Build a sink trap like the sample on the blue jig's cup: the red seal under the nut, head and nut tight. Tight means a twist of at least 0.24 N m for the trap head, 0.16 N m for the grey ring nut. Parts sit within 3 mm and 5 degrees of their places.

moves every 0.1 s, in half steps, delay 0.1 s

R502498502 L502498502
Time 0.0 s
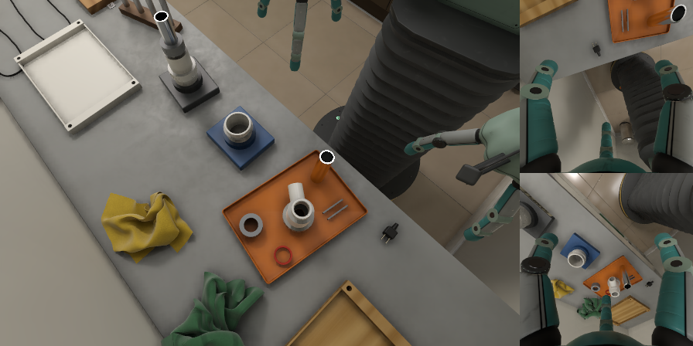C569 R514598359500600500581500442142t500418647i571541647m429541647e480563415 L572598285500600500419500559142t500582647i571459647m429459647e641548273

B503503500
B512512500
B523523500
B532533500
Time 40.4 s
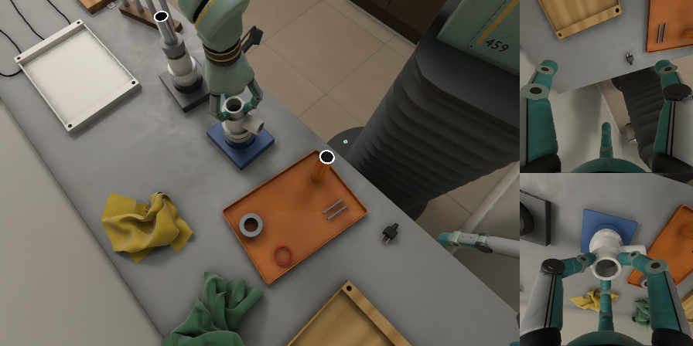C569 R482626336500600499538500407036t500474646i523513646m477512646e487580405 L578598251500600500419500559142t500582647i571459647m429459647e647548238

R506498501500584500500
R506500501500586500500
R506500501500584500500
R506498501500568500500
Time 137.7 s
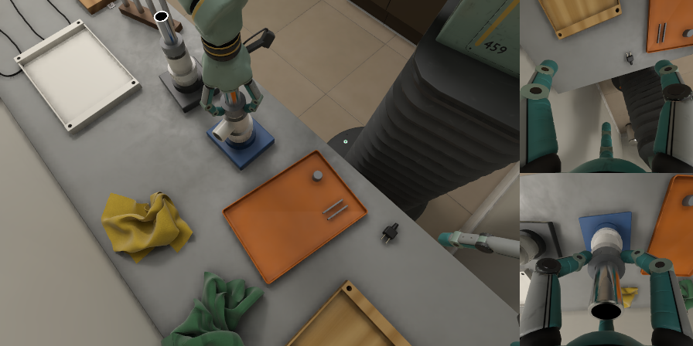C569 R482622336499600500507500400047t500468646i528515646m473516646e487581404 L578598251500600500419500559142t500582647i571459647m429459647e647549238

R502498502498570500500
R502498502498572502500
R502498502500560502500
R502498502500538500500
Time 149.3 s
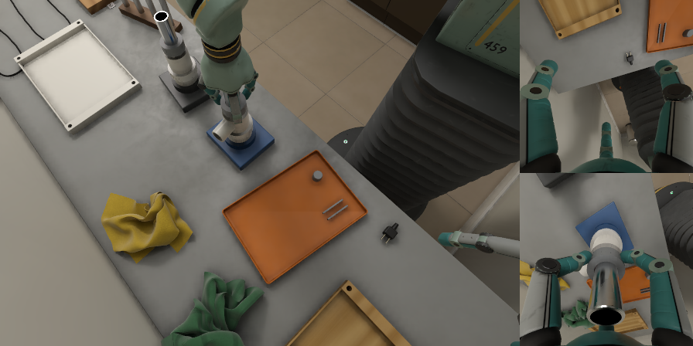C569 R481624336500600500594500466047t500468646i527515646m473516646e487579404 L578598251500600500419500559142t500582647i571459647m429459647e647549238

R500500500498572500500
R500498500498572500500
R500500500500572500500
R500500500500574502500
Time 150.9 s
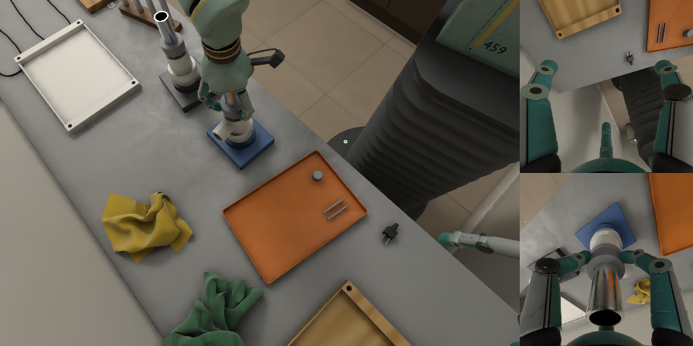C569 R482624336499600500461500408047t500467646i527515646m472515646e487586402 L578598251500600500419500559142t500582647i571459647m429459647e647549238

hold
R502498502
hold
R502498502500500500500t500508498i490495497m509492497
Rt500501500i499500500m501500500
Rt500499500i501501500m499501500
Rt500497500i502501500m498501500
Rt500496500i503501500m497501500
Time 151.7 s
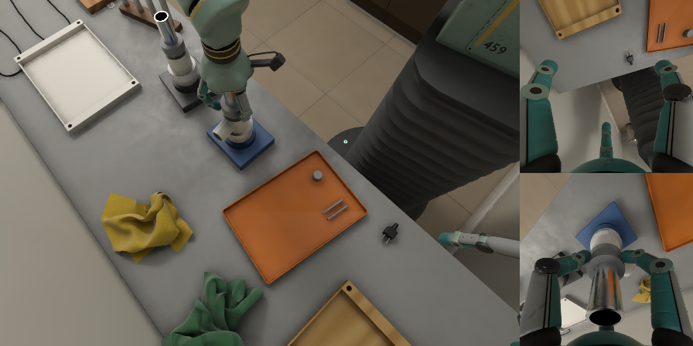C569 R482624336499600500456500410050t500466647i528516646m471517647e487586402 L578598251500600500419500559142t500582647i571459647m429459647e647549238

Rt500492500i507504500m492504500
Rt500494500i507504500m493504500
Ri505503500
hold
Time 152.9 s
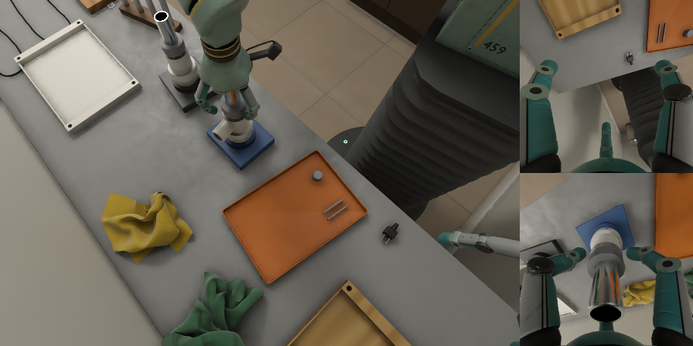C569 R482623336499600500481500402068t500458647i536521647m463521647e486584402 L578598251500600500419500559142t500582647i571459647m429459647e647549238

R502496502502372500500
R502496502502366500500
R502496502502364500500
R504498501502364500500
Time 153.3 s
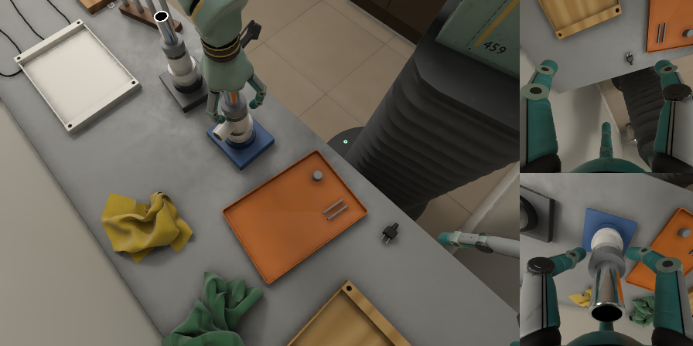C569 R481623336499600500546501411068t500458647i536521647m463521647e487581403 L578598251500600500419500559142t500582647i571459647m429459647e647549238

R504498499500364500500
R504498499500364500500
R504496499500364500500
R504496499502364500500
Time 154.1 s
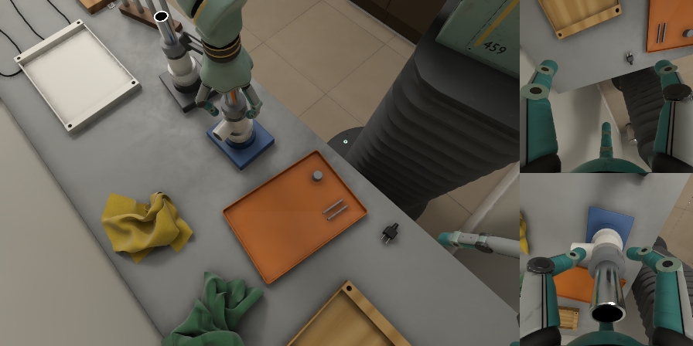C569 R481623335499600501586500552068t500458647i536521647m463521647e487576405 L578598251500600500419500559142t500582647i571459647m429459647e647549238

R502496502500364500500
R504496501500366500500
R504496501500366500500
R504496501502364500500
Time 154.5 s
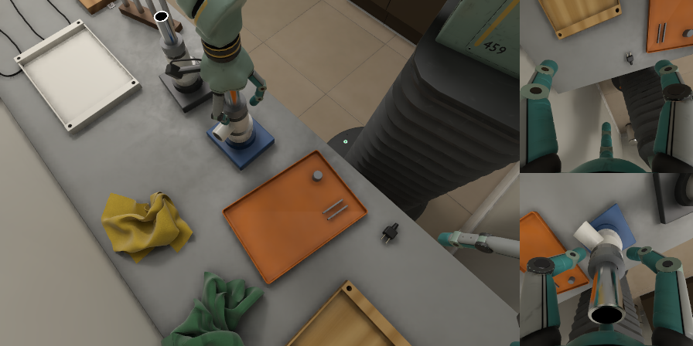C569 R481623335499600500526500597068t500458647i536521647m463521647e487574405 L578598251500600500419500559142t500582647i571459647m429459647e647549238

R502496502502364500500
R502496500502364500500
R502496500502364500500
R502496500502364500500
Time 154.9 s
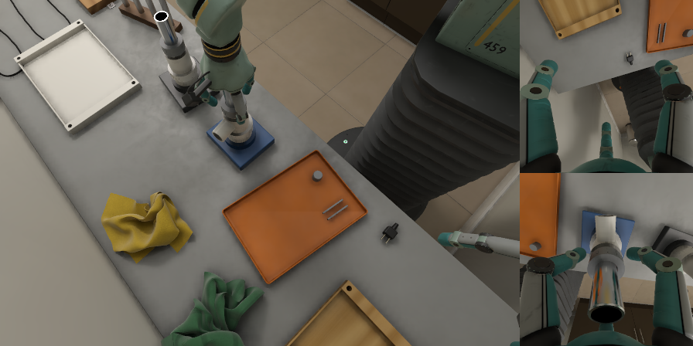C569 R481623335499600501460499592068t500458647i536521647m463521647e487572405 L578598251500600500419500559142t500582647i571459647m429459647e647549238

R502496500500364500500
R502496502502364500500
R504496501502364500500
R504496501502364500500
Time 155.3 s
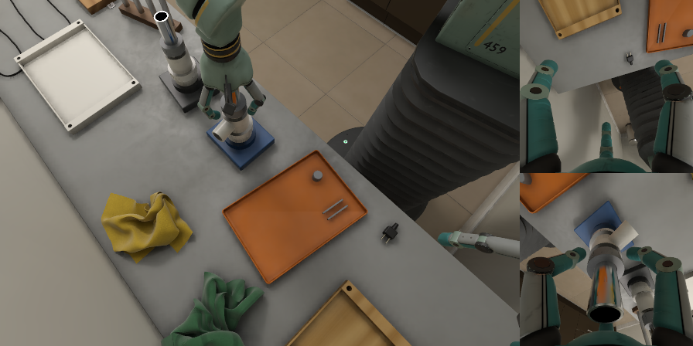C569 R482623335499600501408498539068t500458647i536521647m463521647e487571405 L578598251500600500419500559142t500582647i571459647m429459647e647549238

R504496501502364500500
R502496502502378500500
R502496500500404500500
R504498499500436500500
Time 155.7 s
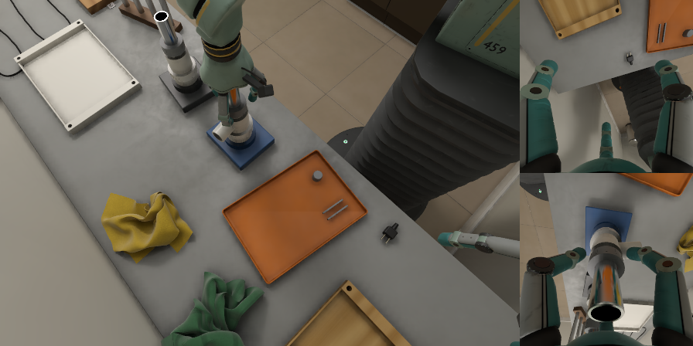C569 R482623336498600501409499458068t500458647i536521647m463521647e487569406 L578598251500600500419500559142t500582647i571459647m429459647e647549238

R504498499500466500500
hold
hold
hold
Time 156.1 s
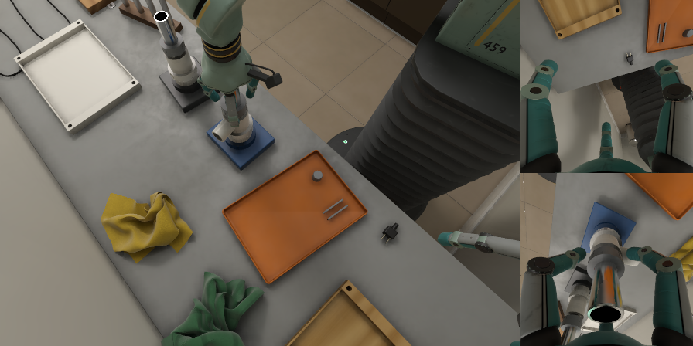C569 R482623336499600500420499440068t500458647i536521647m463521647e487568406 L578598251500600500419500559142t500582647i571459647m429459647e647549238

R502496502
Rt500504500i496498500m504498500
Rt500505500m505498500
Rt500505500i496498500m505498500
Rt500505500i496498500m505497500
Rt500505500i496498500m505497500
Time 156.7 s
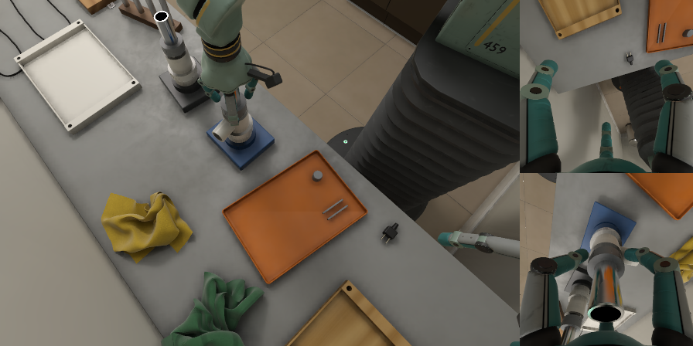C569 R482623336499600500420499440061t500462647i534519647m467519647e487568406 L578598251500600500419500559142t500582647i571459647m429459647e647549238

Rt500505500i496498500m505497500
Rt500501500i496498500m505497500
Rt500499500i496498500m500499500
Rt500504499i496498499m505497498
Rt500512497i488493496m513492495
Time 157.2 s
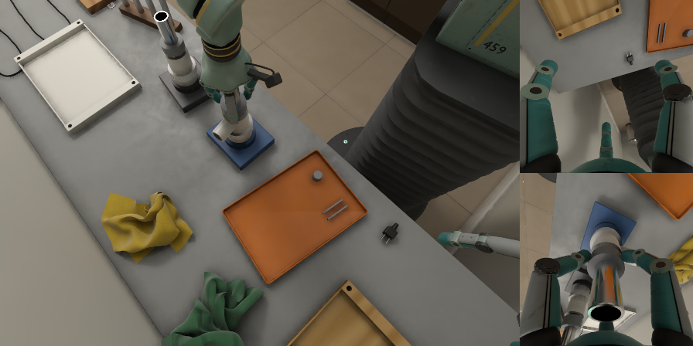C569 R482623336499600500420499440051t500466647i529516647m471516647e487568406 L578598251500600500419500559142t500582647i571459647m429459647e647549238

Rt500519494i480489492m522488491
Rt500519493i479488490m523487489
R502496500500500500500
Rm522486490
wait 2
R504496499500508500500
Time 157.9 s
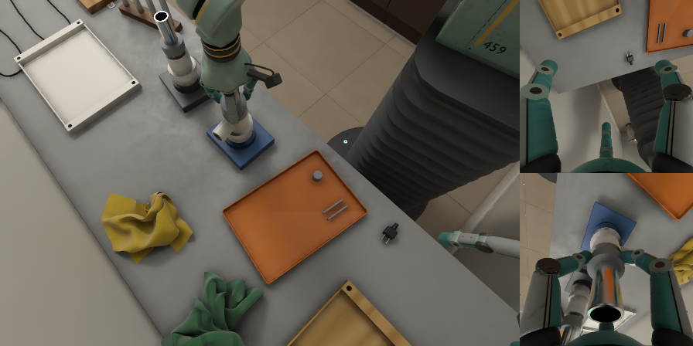C569 R482623336499600500420499440047t500468646i527515646m473516646e487568406 L578598251500600500419500559142t500582647i571459647m429459647e647549238

R504498499500524500500
R504498499500538500500
R502500500500548500500
R502500502498550500500
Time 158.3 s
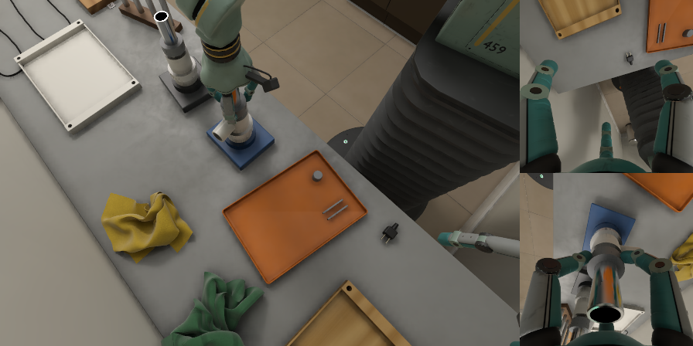C569 R482623336499600501414499449047t500468646i527515646m473516646e487569405 L578598251500600500419500559142t500582647i571459647m429459647e647549238

R502500502498552500500
R504500501498550502500
R504500499500552500500
R504500499500550500500
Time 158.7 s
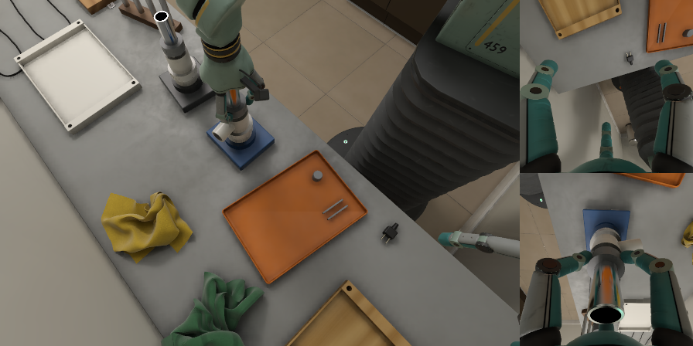C569 R482623335499600500402499478047t500468646i527515646m473516646e487570406 L578598251500600500419500559142t500582647i571459647m429459647e647549238

R502500500500552500500
R502500500500550500500
R502498500498552500500
R502498500498552502500
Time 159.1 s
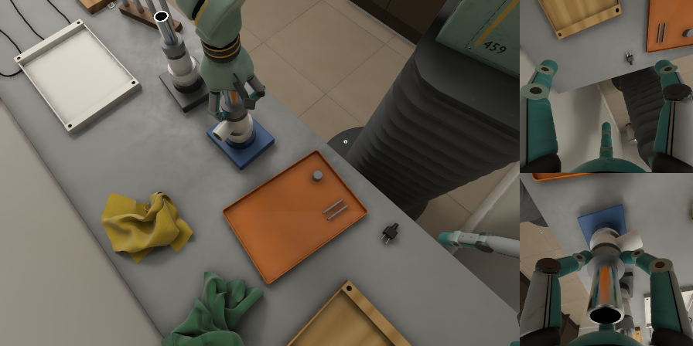C569 R482623335499600501400499504047t500468646i527516646m473516646e487570405 L578598251500600500419500559142t500582647i571459647m429459647e647549238

R502500500498552502500
R504500499500550502500
R504498499500550500500
R502498500498550500500
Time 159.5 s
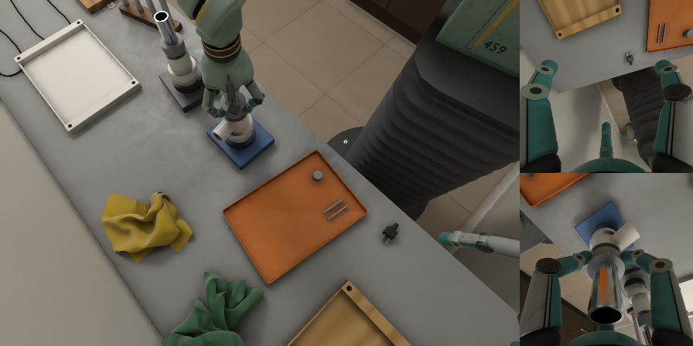C569 R482623335499600501406498535047t500468646i527516646m473516646e487571405 L578598251500600500419500559142t500582647i571459647m429459647e647549238

R502500500498552500500
R502500500498552500500
R502498500500552500500
R502498500500550502500i480488491m521485490
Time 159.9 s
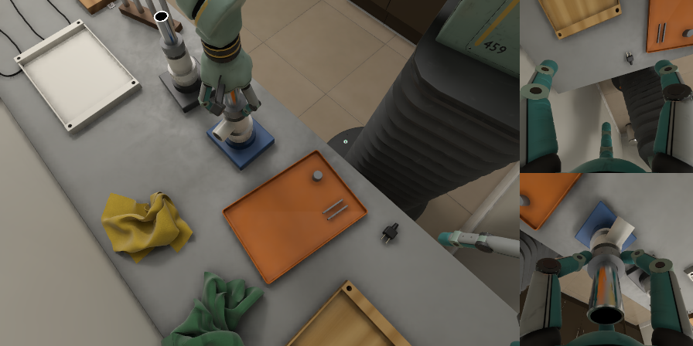C569 R482623335499600501421499561047t500468646i527516646m473516646e487572405 L578598251500600500419500559142t500582647i571459647m429459647e647549238

R502500500500550502500
R502500500498550502500
R502498500498552500500
R502498500498552500500
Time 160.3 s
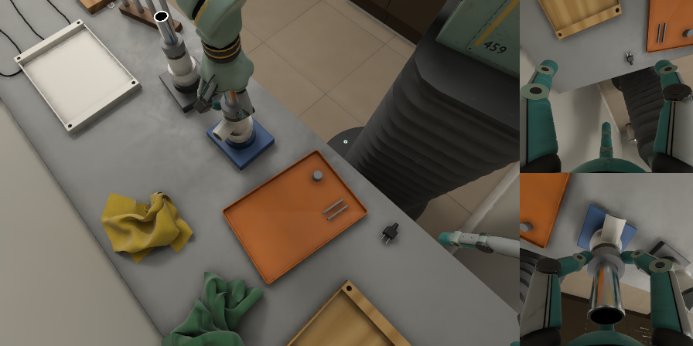C569 R482623335499600501438499578047t500468646i527516646m472516646e487573405 L578598251500600500419500559142t500582647i571459647m429459647e647549238

R502500500498552500500
R502500500500552502500
R502498500500550502500
R502498500500550502500
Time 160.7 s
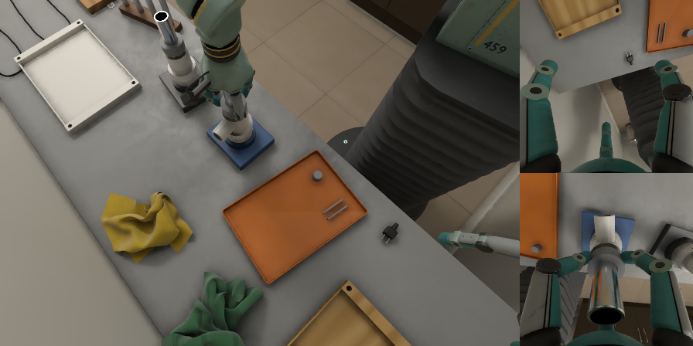C569 R481623335499600501467499594047t500468646i527516646m472516646e487574405 L578598251500600500419500559142t500582647i571459647m429459647e647549238

R502500500498550502500
R502500500498552502500
R502498500498552500500
R502498500500552500500
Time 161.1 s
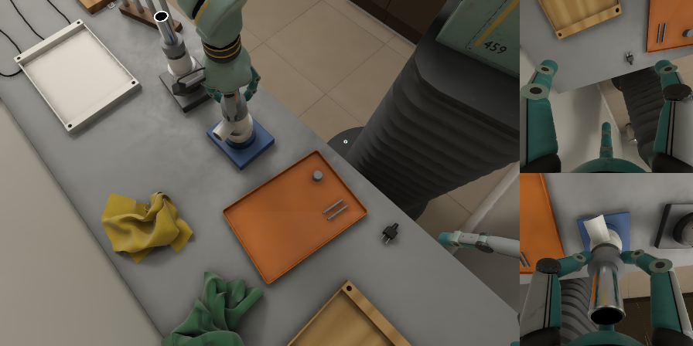C569 R481623335499600501495499600047t500468646i527516646m472516646e487574405 L578598251500600500419500559142t500582647i571459647m429459647e647549238

R502500500500552500500
R502500500500550502500
R502498500498550502500
R502498500498550502500
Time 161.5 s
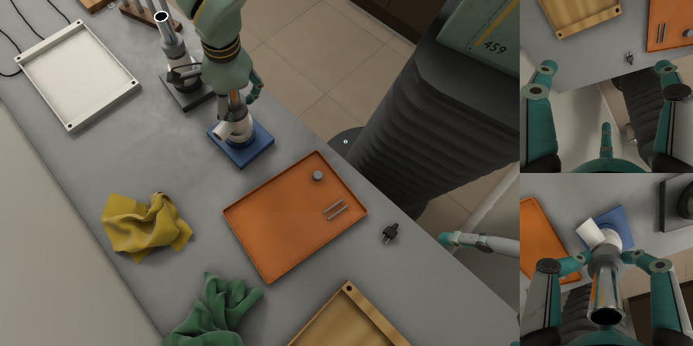C569 R481623335500600501524499597047t500468646i527516646m472516646e487575405 L578598251500600500419500559142t500582647i571459647m429459647e647549238

R502500500498552502500
R502500500500552502500
R502500500500552502500
R502498500500550500500
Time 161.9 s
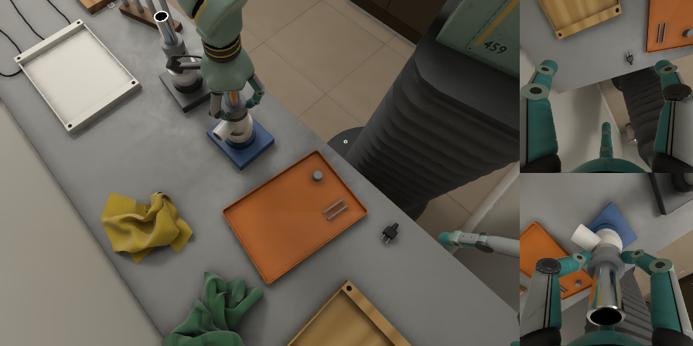C569 R481624335499600501551500586047t500468646i527516646m472516646e487576405 L578598251500600500419500559142t500582647i571459647m429459647e647549238

R502498500500550500500
R502500500500550502500
R502500500500552502500
R502498500498552502500
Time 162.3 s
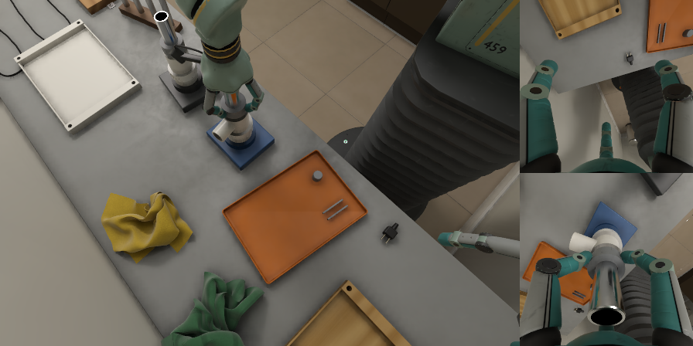C569 R481624335500600501570500571047t500468646i527516646m472516646e487577404 L578598251500600500419500559142t500582647i571459647m429459647e647549238

R502500500498552500500
R502500500500550502500
R502498500500550502500
R502498500500552502500
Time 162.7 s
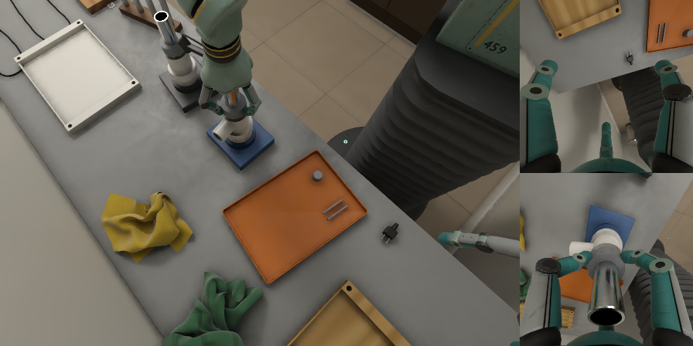C569 R481624336500600500589500545047t500468646i527516646m473516646e487578405 L578598251500600500419500559142t500582647i571459647m429459647e647549238

R502500500500552500500
R502500500500552500500
R502500500500550500500
R502500500500550502500
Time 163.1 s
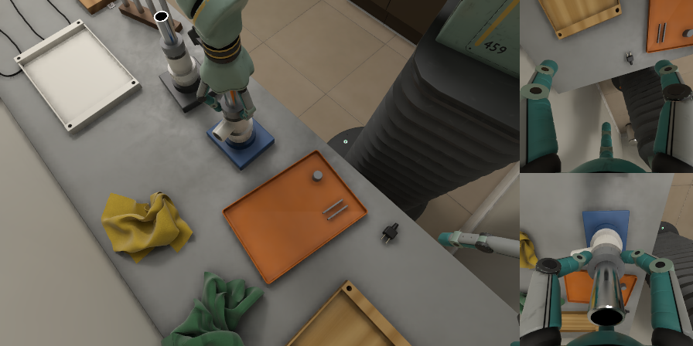C569 R481624336500600501598500520047t500468646i527516646m473516646e487579404 L578598251500600500419500559142t500582647i571459647m429459647e647549238

R502498500500550502500
R502498500500552502500
R502500500500552502500
R502500500498552500500
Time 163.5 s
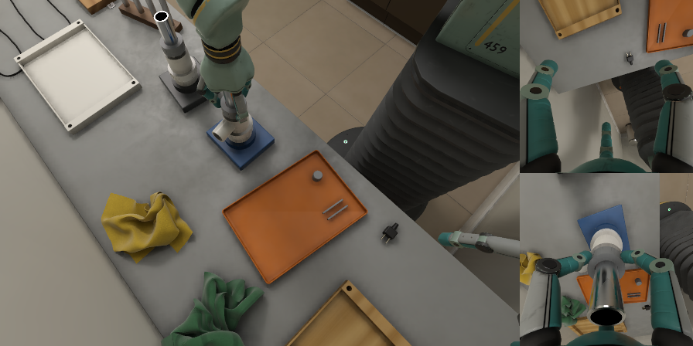C569 R481624336500600501599501488047t500468646i528516646m473516646e487580404 L578598251500600500419500559142t500582647i571459647m429459647e647549238

R502500500498550500500
R502500500500550500500
R502498500500550502500
R502498500500552502500
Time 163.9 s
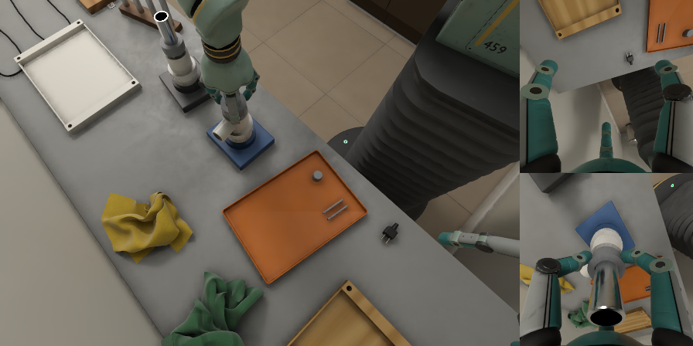C569 R481624336500600500592500461047t500468646i528515646m473516646e487581404 L578598251500600500419500559142t500582647i571459647m429459647e647549238

R502500500500552502500
R502500500500552500500
R502500502500550500500
R502498502500550500500
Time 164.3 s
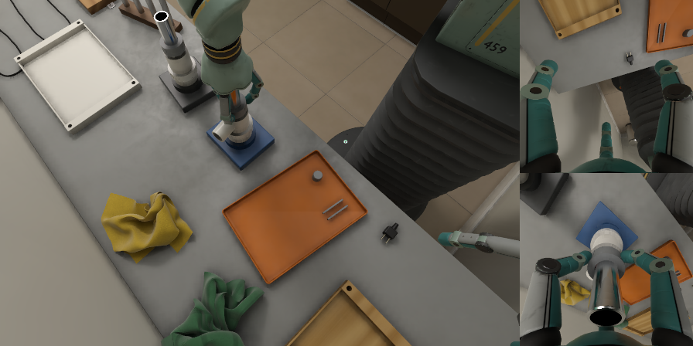C569 R481624336499600500577501436047t500468646i528515646m473516646e487582403 L578598251500600500419500559142t500582647i571459647m429459647e647549238

R502498500500550500500
R502500500500552502500
R502500502500552502500
R502500502500552502500
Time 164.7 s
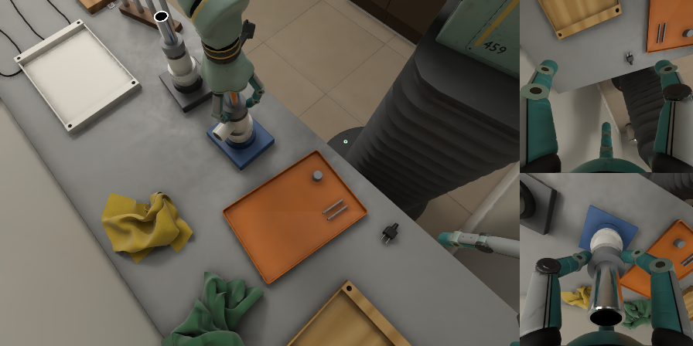C569 R481624336499600500555501417047t500468646i528515646m473516646e487584403 L578598251500600500419500559142t500582647i571459647m429459647e647549238

R502498500500550500500
R502498500500550500500
R502500500498550500500
R502500502498552500500
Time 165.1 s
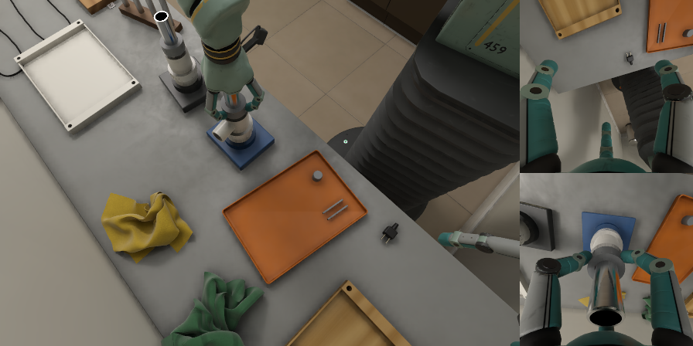C569 R482624336499600500529501404047t500468646i528515646m473516646e487585402 L578598251500600500419500559142t500582647i571459647m429459647e647549238

R502500502500552500500
R502498500500552500500
R502498500500550500500
R502500500500550502500
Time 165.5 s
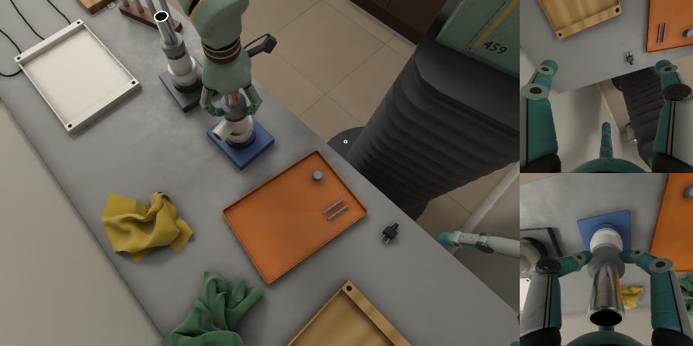C569 R482624336499600500500500400047t500468646i528515646m473516646e487586402 L578598251500600500419500559142t500582647i571459647m429459647e647549238

R502500502500550502500
R502498502500550502500
R502498502500550500500
R502498500500542500500
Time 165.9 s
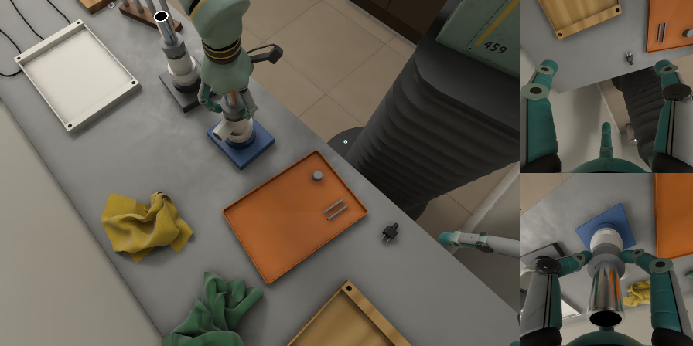C569 R482624336499600500475500403047t500468646i528515646m473516646e487588402 L578598251500600500419500559142t500582647i571459647m429459647e647549238

R502498500500528500500
hold
hold
hold
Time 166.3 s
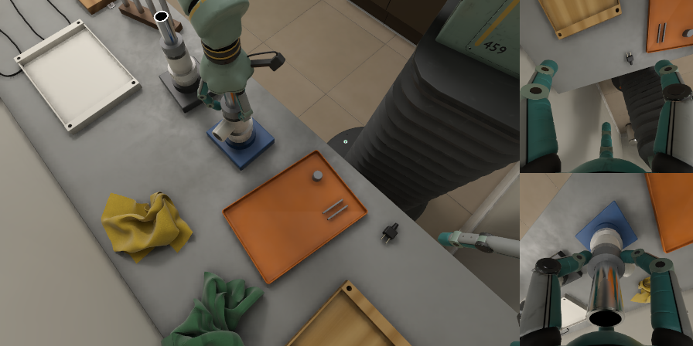C569 R482624336499600501457500410047t500468646i528515646m473515646e487589401 L578598251500600500419500559142t500582647i571459647m429459647e647549238

hold
Rt500509497i489494496m511493496
Rt500501500i499500500m501500500
Rt500499500i501501500m499501500
Rt500498500i502501500m498501500
Rt500497500i503502500m497502500
Rt500493500i506504500m493504500
R504496501t500493500i506504500
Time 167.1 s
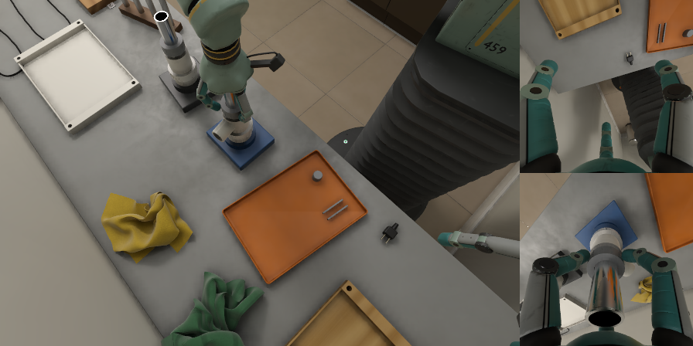C569 R482624336499600501457500410055t500464647i531517646m470518646e487589401 L578598251500600500419500559142t500582647i571459647m429459647e647549238

Rt500496500
hold
hold
R502496502500492500500
R502496502500476500500e498488502
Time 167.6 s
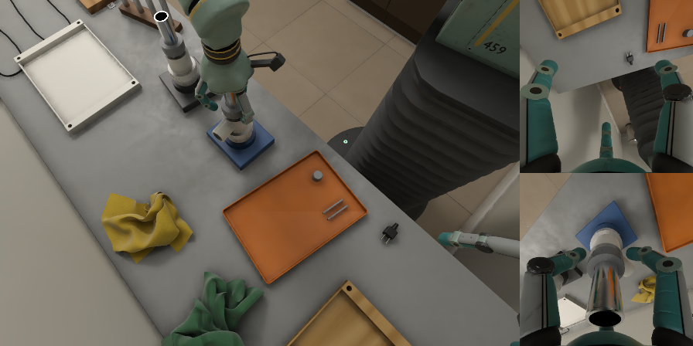C569 R482624336499600501457500410067t500458646i536520646m464521646e487589401 L578598251500600500419500559142t500582647i571459647m429459647e647549238

R502494502500462500500
R504494501500454500500
R504494499500438500500e498476502
R504496499500410500500
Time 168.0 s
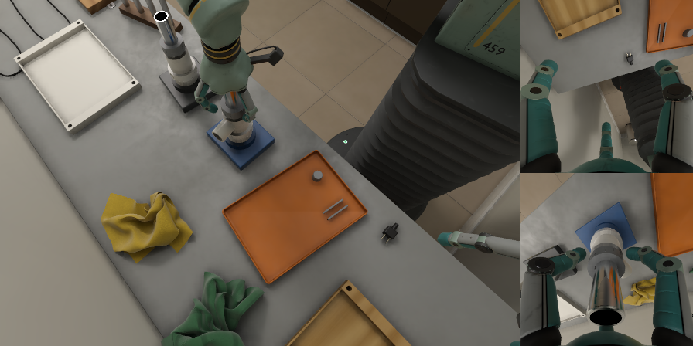C569 R482624336499600501473500404067t500458646i536520646m464521646e487587402 L578598251500600500419500559142t500582647i571459647m429459647e647549238

R502496500500386500500
R504498501500372500500
R504498501502368500500
R502498502502366500500
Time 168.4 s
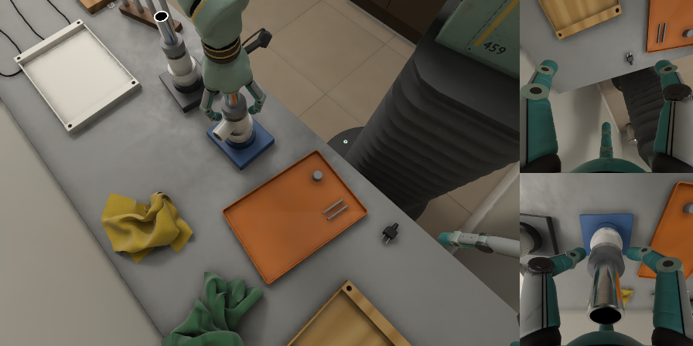C569 R481623336499600500529500404067t500458646i536520646m464521646e487582403 L578598251500600500419500559142t500582647i571459647m429459647e647549238

R502498502502364500500
R502498502502364500500
R504496501500364500500
R504496501500364500500
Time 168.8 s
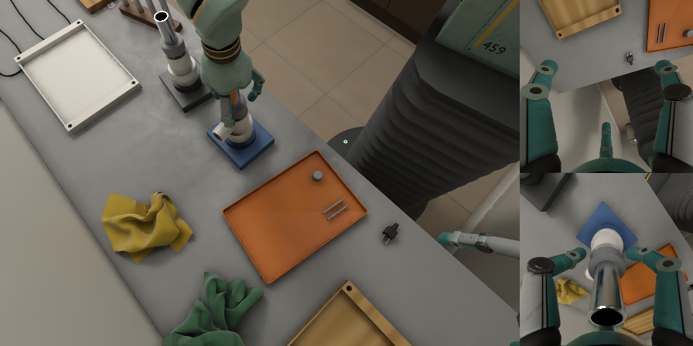C569 R481624336499600501587501451067t500458646i536520646m464521646e487580404 L578598251500600500419500559142t500582647i571459647m429459647e647549238

R502496502500364500500
R502496502502366500500
R502496500502366500500
R502496500502366500500
